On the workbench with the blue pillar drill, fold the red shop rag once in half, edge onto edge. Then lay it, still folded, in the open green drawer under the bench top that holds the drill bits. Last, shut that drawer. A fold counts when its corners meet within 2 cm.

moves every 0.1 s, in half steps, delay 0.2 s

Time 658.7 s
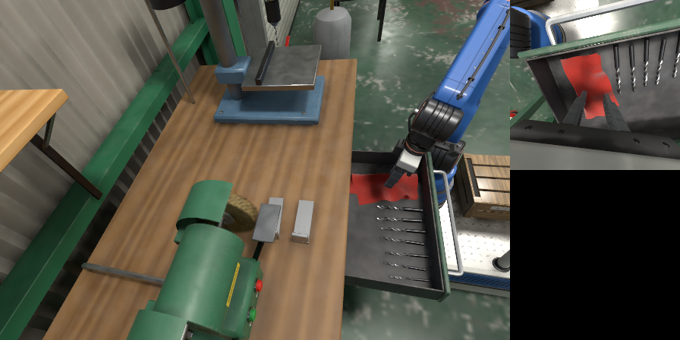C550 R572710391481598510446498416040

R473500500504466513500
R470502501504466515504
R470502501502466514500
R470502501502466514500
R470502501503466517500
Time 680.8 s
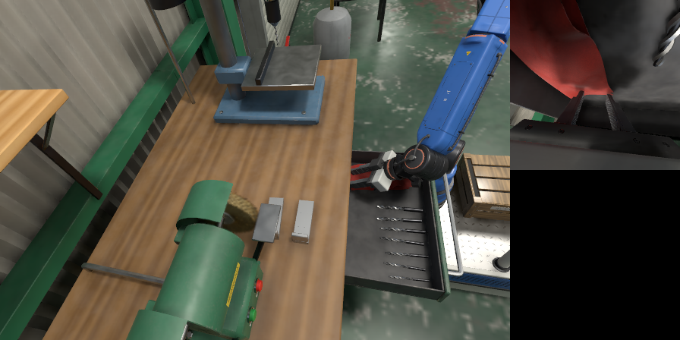C550 R542723407441570540446503416053

R501492498498502499500
R504486497
R506478492500500500497
R515470483499500497500
R523464476498498495494
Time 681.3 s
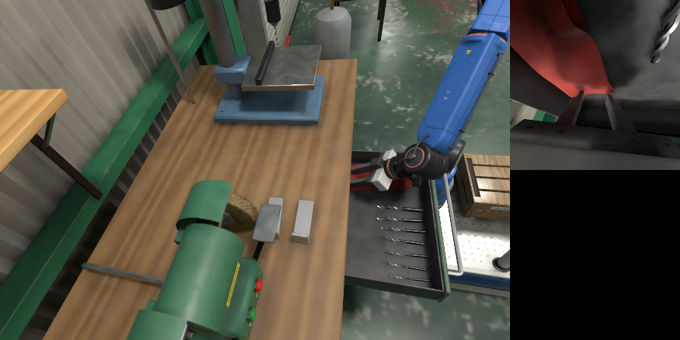C550 R542721406441570540445502416053

R535458470493494487500
R543460468486488479497
R544468470482486473500
R540476473481486471497
R537480476483486471500
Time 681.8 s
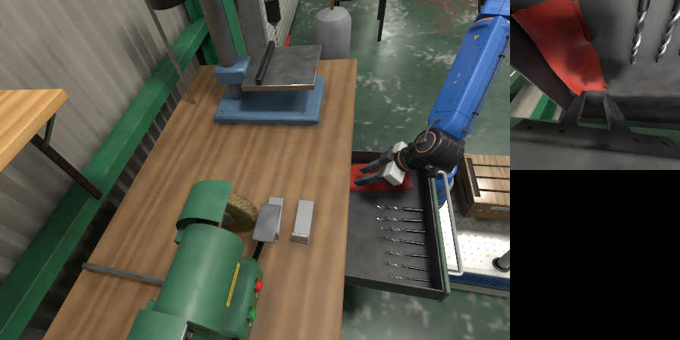C550 R550712399448579531451502413044

R533482478486488475500
R523486485489492481500
R514490489492494489500
R510494494495496493500
R506496496
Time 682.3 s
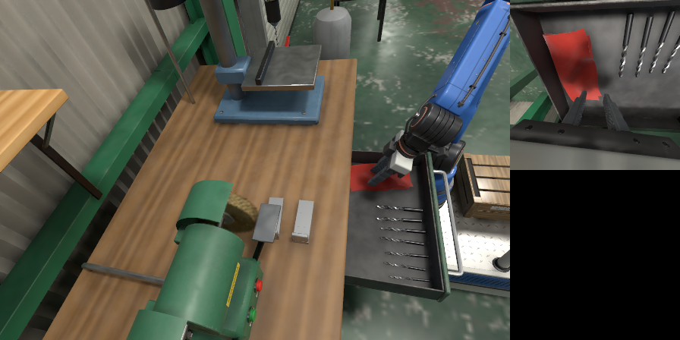C550 R558708394464592516461500408041

hold
hold
R503498499500496500500
R504498497499490497505
R505498498500482496500
R508500497500474496511
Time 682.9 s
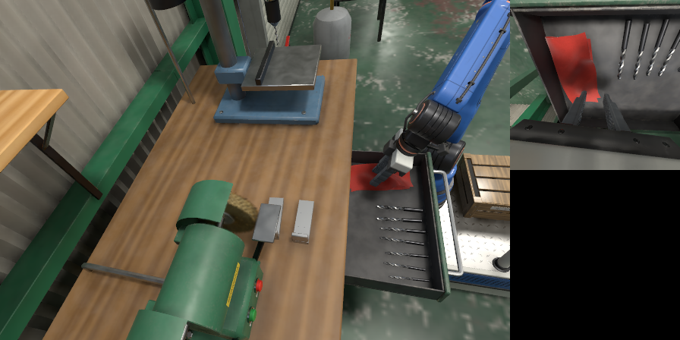C550 R559708394466593513463500407041

R511500496501468494500
R511500496501466494505
R510502498501464494500
R511502496501464494505
R511500496501464494500
